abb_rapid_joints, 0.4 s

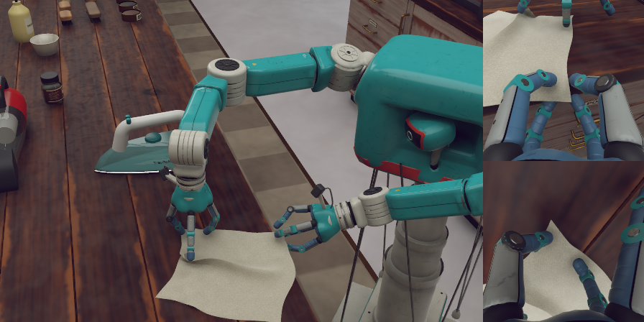R joints 78 63 -69 67 -87 89 82, 566 -406 12, 0 0 -100, -48 87 0, 38, tips 0 -25 123, 93 0 112, 0 26 123, -96 0 109. L joints 97 7 -102 82 -5 -31 -111, 475 -238 2, 48 -81 -34, -49 -57 66, 25, tips 0 19 123, 20 0 124, 0 -20 124, -20 0 124. Torso joints 385. Camera 1320 116 819, -73 -39 -57, -48 88 0
T_ROB_R: MoveAbsJ [78.2,62.6,-69.5,67.2,-86.9,89.2,81.8], vmax, fine, tool0;
T_ROB_R: g_MoveTo 37.9;
T_ROB_R: Set_thumb [0.0,-25.5,122.8];
T_ROB_R: Set_index [92.9,0.0,111.5];
T_ROB_R: Set_middle [0.0,25.9,122.6];
T_ROB_R: Set_ring [-96.0,0.0,108.6];
T_ROB_L: MoveAbsJ [96.9,7.0,-102.1,81.6,-4.8,-30.5,-111.0], vmax, fine, tool0;
T_ROB_L: g_MoveTo 25.1;
T_ROB_L: Set_thumb [0.0,18.9,123.5];
T_ROB_L: Set_index [19.6,0.0,123.5];
T_ROB_L: Set_middle [0.0,-19.6,123.5];
T_ROB_L: Set_ring [-19.6,0.0,123.5];
Set_torso [384.6];

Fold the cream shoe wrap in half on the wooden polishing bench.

T_ROB_R: MoveAbsJ [77.6,62.4,-69.7,68.3,-86.9,88.9,82.8], vmax, fine, tool0;
T_ROB_R: g_MoveTo 25.7;
T_ROB_R: Set_thumb [0.0,-18.7,123.0];
T_ROB_R: Set_index [96.5,0.0,108.0];
T_ROB_R: Set_middle [0.0,19.7,122.8];
T_ROB_R: Set_ring [-96.3,0.0,108.2];
T_ROB_L: MoveAbsJ [97.0,7.0,-102.1,81.4,-4.7,-30.4,-111.0], vmax, fine, tool0;
T_ROB_L: g_MoveTo 7.0;
T_ROB_L: Set_thumb [0.0,9.1,123.5];
T_ROB_L: Set_index [10.3,0.0,123.6];
T_ROB_L: Set_middle [0.0,-10.3,123.6];
T_ROB_L: Set_ring [-10.3,0.0,123.6];
